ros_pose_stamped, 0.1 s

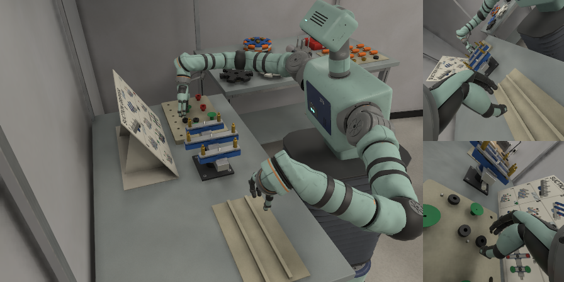R 572 -281 49, 0 0 -100, 36 93 0, 38, tips 12 14 104, 18 65 105, 3 64 105. L 442 356 140, 1 0 -100, -13 99 0, 36, tips 13 -15 104, 18 -64 105, 3 -63 105. Base. Camera 656 911 750, -13 -80 -58, -98 18 -3
right_pose: {position: {x: 0.5718, y: -0.2809, z: 0.0494}, orientation: {x: -0.186, y: -0.983, z: -0.001, w: 0.000}}
right_gripper: {position: 0.0381}
right_thumb: {thumb_x: 0.0125, thumb_y: 0.0138, thumb_z: 0.1044}
right_index: {index_x: 0.0177, index_y: 0.0647, index_z: 0.1055}
right_middle: {middle_x: 0.0033, middle_y: 0.0643, middle_z: 0.1050}
left_pose: {position: {x: 0.4419, y: 0.3562, z: 0.1399}, orientation: {x: -0.065, y: 0.998, z: 0.000, w: 0.003}}
left_gripper: {position: 0.0357}
left_thumb: {thumb_x: 0.0127, thumb_y: -0.0150, thumb_z: 0.1043}
left_index: {index_x: 0.0179, index_y: -0.0635, index_z: 0.1051}
left_middle: {middle_x: 0.0031, middle_y: -0.0632, middle_z: 0.1050}
base: {forward: 0.0000, left: 0.0000, turn_left: 0.000}

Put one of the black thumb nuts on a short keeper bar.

right_pose: {position: {x: 0.5714, y: -0.2804, z: 0.0361}, orientation: {x: -0.187, y: -0.982, z: -0.001, w: -0.001}}
right_gripper: {position: 0.0379}
right_thumb: {thumb_x: 0.0126, thumb_y: 0.0141, thumb_z: 0.1044}
right_index: {index_x: 0.0176, index_y: 0.0640, index_z: 0.1047}
right_middle: {middle_x: 0.0033, middle_y: 0.0644, middle_z: 0.1049}
left_gripper: {position: 0.0359}
left_thumb: {thumb_x: 0.0129, thumb_y: -0.0148, thumb_z: 0.1043}
base: {forward: 0.0001, left: -0.0002, turn_left: 0.000}
